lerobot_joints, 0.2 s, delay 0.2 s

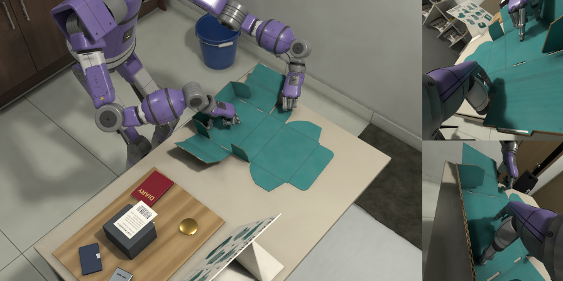R joints 60 27 -48 102 41 -66 2, 495 -16 813, 2 0 -100, 66 75 1, 69, tips 15 -12 123, 15 102 125, 6 44 75, -10 40 66. L joints 79 21 -26 39 73 -75 -76, 632 197 808, 3 -7 -100, -37 93 -8, 11, tips 17 -29 107, 18 -65 108, 6 -43 74, -10 -41 66. Torso joints 425. Base. Camera 1220 -1008 2246, -39 49 -78, 80 60 -3
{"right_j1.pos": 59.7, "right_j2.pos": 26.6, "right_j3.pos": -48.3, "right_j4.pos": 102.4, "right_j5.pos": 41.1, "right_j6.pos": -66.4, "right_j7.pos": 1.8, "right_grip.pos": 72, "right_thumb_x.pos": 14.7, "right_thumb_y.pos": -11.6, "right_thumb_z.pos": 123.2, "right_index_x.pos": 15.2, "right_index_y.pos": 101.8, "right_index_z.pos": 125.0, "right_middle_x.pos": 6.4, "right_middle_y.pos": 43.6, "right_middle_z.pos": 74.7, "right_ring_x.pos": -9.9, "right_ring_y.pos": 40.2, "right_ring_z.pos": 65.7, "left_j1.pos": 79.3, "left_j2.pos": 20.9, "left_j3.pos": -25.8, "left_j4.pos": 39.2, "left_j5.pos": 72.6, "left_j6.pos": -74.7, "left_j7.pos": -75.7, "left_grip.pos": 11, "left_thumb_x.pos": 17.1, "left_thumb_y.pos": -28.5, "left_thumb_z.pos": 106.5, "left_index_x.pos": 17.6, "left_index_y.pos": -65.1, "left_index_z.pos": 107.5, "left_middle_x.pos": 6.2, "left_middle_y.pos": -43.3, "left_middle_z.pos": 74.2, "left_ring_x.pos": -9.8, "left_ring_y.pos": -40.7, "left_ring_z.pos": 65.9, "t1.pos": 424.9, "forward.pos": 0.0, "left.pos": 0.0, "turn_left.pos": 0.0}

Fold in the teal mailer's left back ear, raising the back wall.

{"right_j1.pos": 58.8, "right_j2.pos": 26.5, "right_j3.pos": -48.9, "right_j4.pos": 100.3, "right_j5.pos": 41.3, "right_j6.pos": -64.7, "right_j7.pos": 0.3, "right_grip.pos": 57, "right_thumb_x.pos": 14.7, "right_thumb_y.pos": 7.4, "right_thumb_z.pos": 127.2, "right_index_x.pos": 16.8, "right_index_y.pos": 88.8, "right_index_z.pos": 127.9, "right_middle_x.pos": 6.4, "right_middle_y.pos": 43.6, "right_middle_z.pos": 74.8, "right_ring_x.pos": -9.9, "right_ring_y.pos": 40.2, "right_ring_z.pos": 65.6, "left_j1.pos": 80.0, "left_j2.pos": 18.4, "left_j3.pos": -26.9, "left_j4.pos": 36.1, "left_j5.pos": 70.8, "left_j6.pos": -72.4, "left_j7.pos": -76.1, "left_grip.pos": 11, "left_thumb_x.pos": 17.1, "left_thumb_y.pos": -28.5, "left_thumb_z.pos": 106.5, "left_index_x.pos": 17.5, "left_index_y.pos": -65.3, "left_index_z.pos": 107.6, "left_middle_x.pos": 6.1, "left_middle_y.pos": -44.1, "left_middle_z.pos": 74.0, "left_ring_x.pos": -9.8, "left_ring_y.pos": -40.7, "left_ring_z.pos": 66.0, "t1.pos": 424.0, "forward.pos": 0.0, "left.pos": 0.0, "turn_left.pos": 0.0}
